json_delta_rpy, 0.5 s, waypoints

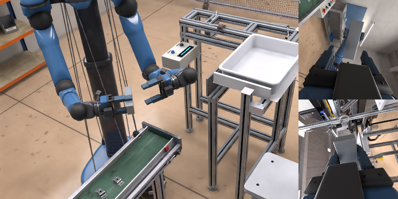R 580 160 332, 1 100 0, 0 0 -100, 51. L 522 237 324, 29 -95 -7, 4 -6 100, 79. Camera 1808 184 1276, -79 4 -61, 13 99 -11

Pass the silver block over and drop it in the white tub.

{"right": {"position": {"x": -0.5, "y": -0.1, "z": 1.2}, "rotation": {"roll": 0.1, "pitch": 0.2, "yaw": 0.0}, "grip": 0.43}, "left": {"position": {"x": -9.0, "y": -5.7, "z": 8.9}, "rotation": {"roll": -3.7, "pitch": -2.2, "yaw": -1.9}}}
